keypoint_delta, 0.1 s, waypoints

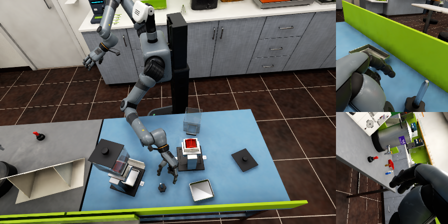R -565 689 989, -58 80 14, -50 -22 -84, 86, tips 16 -4 124, 28 98 125, 6 98 124, -17 98 121. L -67 910 283, -27 73 -63, -92 0 40, 52, tips 17 0 124, 28 -93 125, 6 -44 75, -13 -40 67. Base. Camera 1707, -5 78 62, 100 7 0

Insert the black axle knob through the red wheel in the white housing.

R501500500501501504497499496t500500500i500500501m500499500r500500500 L479535471521499491477499510t500483500i498518500m500500500r500500500 B500500500
